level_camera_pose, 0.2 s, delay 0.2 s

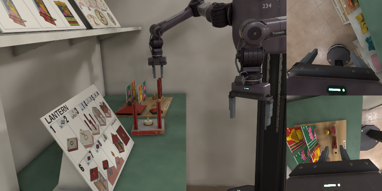R 75 310 1691, 0 100 -1, 98 0 -22, 36. L 335 320 860, 0 100 0, -68 0 73, 110. Base. Camera 479, -2 25 97, 100 7 0
R519578673500600499598500478036 L584580465500600500432500573110 B500500500

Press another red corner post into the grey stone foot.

R519579672500600500598500478036
